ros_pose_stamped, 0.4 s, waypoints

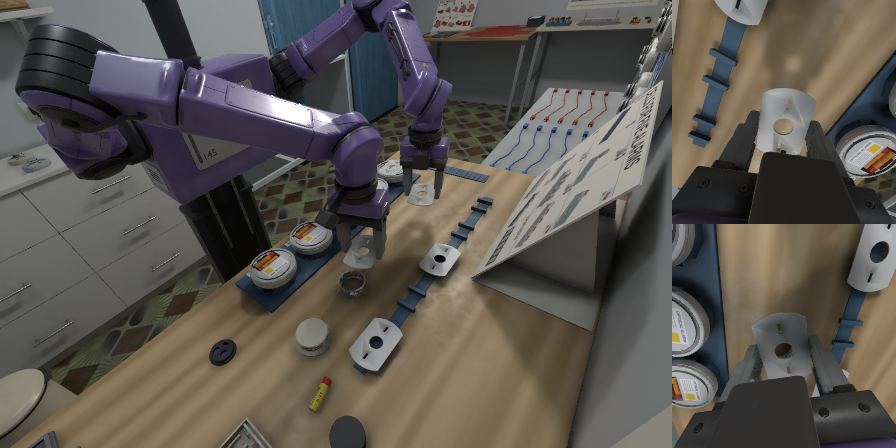R 521 -5 87, 1 1 -100, 95 32 1, 57. L 517 227 84, 1 0 -100, -95 -32 -1, 57. Base. Camera 800 -319 485, -58 53 -62, 74 66 -13
right_pose: {position: {x: 0.5212, y: -0.0049, z: 0.0874}, orientation: {x: 0.585, y: 0.811, z: 0.005, w: 0.000}}
right_gripper: {position: 0.0571}
left_pose: {position: {x: 0.5170, y: 0.2269, z: 0.0842}, orientation: {x: -0.812, y: 0.584, z: -0.004, w: 0.004}}
left_gripper: {position: 0.0571}
base: {forward: 0.0000, left: 0.0000, turn_left: 0.000}

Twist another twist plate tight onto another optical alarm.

right_pose: {position: {x: 0.4234, y: -0.0060, z: 0.0876}, orientation: {x: 0.453, y: 0.891, z: -0.001, w: -0.004}}
right_gripper: {position: 0.0543}
left_pose: {position: {x: 0.4198, y: 0.2277, z: 0.0865}, orientation: {x: -0.892, y: 0.451, z: 0.000, w: 0.002}}
left_gripper: {position: 0.0543}
base: {forward: 0.0001, left: 0.0000, turn_left: 0.000}
